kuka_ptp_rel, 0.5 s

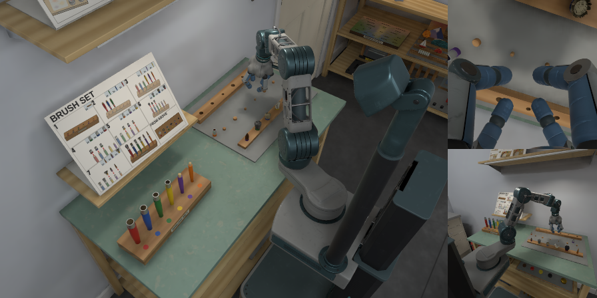R joints 19 22 21 94 -4 53 -99, 570 -342 144, 19 -10 -98, 48 88 0, 42, tips 0 -31 157, 31 0 157, 0 30 158, -31 0 157. Torso joints 594. Base. Camera -86 751 1184, 39 -52 -76, -80 -60 0

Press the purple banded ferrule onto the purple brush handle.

PTP_REL {A1 6.35, A2 -4.42, A3 17.46, A4 -24.04, A5 1.70, A6 5.29, A7 4.62}
